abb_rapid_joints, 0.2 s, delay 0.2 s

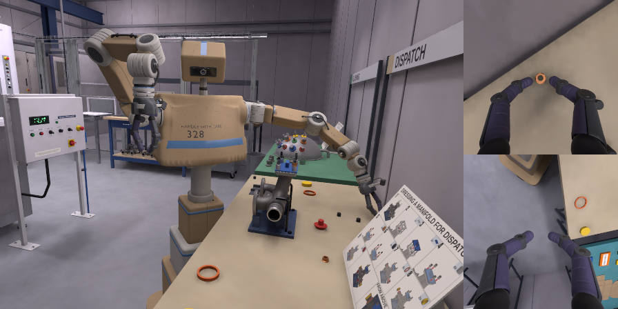R joints 152 29 -138 99 -74 48 113, 376 -318 353, 0 0 -100, 86 51 0, 24, tips 0 -20 145, 0 20 146. L joints 83 59 -128 51 -20 11 -154, 498 648 26, 50 13 -85, 27 -96 0, 27, tips 0 22 146, 0 -21 147. Torso joints 566. Base. Camera 1221 -461 523, -87 45 -22, 45 89 4
T_ROB_R: MoveAbsJ [152.0,29.2,-138.2,98.5,-73.6,48.3,113.3], vmax, fine, tool0;
T_ROB_R: g_MoveTo 23.7;
T_ROB_R: Set_thumb [0.0,-20.2,145.3];
T_ROB_R: Set_index [0.0,20.1,146.3];
T_ROB_L: MoveAbsJ [82.9,59.4,-128.1,50.8,-19.6,11.5,-153.9], vmax, fine, tool0;
T_ROB_L: g_MoveTo 27.0;
T_ROB_L: Set_thumb [0.0,22.3,145.8];
T_ROB_L: Set_index [0.0,-21.3,146.9];
Set_torso [566.4];
Set_base [0.0,0.0,0.0];

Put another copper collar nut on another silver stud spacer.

T_ROB_R: g_MoveTo 23.9;
T_ROB_R: Set_thumb [0.0,-20.2,145.4];
T_ROB_R: Set_index [0.0,20.4,146.3];
T_ROB_L: MoveAbsJ [79.2,56.5,-127.5,45.5,-17.5,13.6,-152.8], vmax, fine, tool0;
T_ROB_L: g_MoveTo 0.1;
T_ROB_L: Set_thumb [0.0,13.9,145.8];
T_ROB_L: Set_index [0.0,-12.6,146.4];
Set_base [0.0,-0.1,0.0];
